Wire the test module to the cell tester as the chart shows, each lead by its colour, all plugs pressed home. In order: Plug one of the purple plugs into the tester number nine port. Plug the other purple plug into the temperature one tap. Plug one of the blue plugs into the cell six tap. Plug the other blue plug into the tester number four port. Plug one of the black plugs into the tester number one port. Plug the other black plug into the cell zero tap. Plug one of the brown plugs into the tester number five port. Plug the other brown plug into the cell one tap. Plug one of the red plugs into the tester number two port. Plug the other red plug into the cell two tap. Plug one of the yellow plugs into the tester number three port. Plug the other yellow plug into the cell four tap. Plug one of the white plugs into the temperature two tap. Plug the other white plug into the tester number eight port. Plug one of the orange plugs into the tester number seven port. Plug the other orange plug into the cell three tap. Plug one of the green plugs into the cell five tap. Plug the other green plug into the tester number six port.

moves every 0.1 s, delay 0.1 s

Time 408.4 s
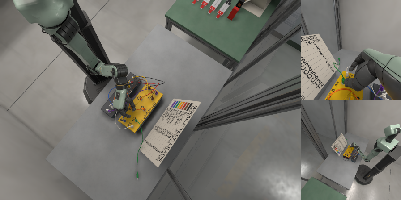C578 R472773290544580459447486416016t520531649i521580650m508553590r487548580e406794373

hold
hold
R502496494499498502500
R504491489497495504500
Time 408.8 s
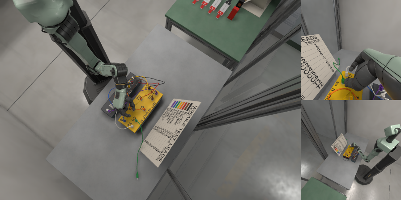C578 R472773290544580459447486416016t520531649i521580650m508553590r487548580e406794373

R505488481495492507500
R506485474493489509500
R507484469492488510500
R506486467492487511500
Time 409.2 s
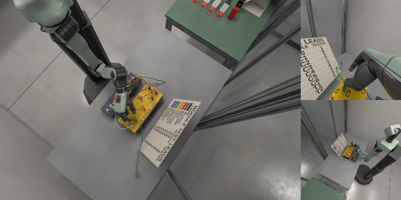C578 R474768282541581458459475412016t520531649i521580650m508553590r487548580e411793369

R505488466492487511500
R504488465491488511500
R503491465491488511500
R502493465491488511500
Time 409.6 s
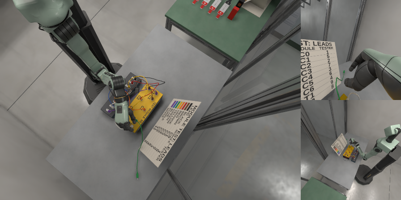C578 R476762267535583456482459410016t520531649i521580650m508553590r487548580e415792361

R502495464491488511500
R502497465491488512500
R501498465491488512500
R501501465492488512500
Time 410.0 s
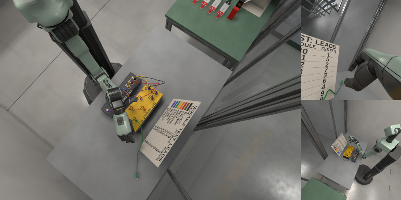C578 R477760249527583451511446416016t520531649i521580650m508553590r487548580e417789351

R500503465492488512500
R500505465491488512500
R500507466491488512500
R501509467492488512500
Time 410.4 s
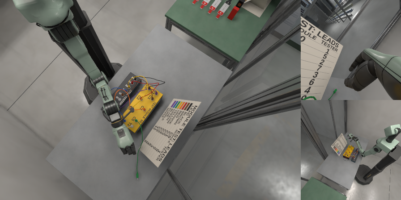C578 R477761235522581446534442426016t520531649i521580650m508553590r487548580e417787344

R501511468492489512500
R501513469492489513500
R500516470492488513500
R501519472493488513500
